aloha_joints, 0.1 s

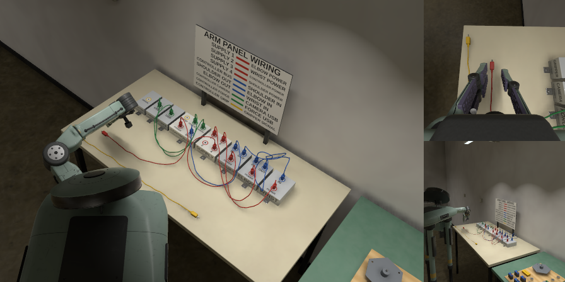R joints -48 111 86 94 -76 -94 -93, 842 85 134, 40 42 -81, 74 -68 2, 28. Torso joints 606. Base. Camera -584 -232 1586, 66 -7 -74, -5 -100 6
[-0.835, 1.942, 1.501, 1.643, -1.327, -1.638, -1.626, 0.23, 0.606, 0.000, 0.000, 0.000]

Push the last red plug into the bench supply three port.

[-0.841, 1.872, 1.542, 1.701, -1.182, -1.631, -1.664, 0.23, 0.605, 0.000, 0.000, 0.000]
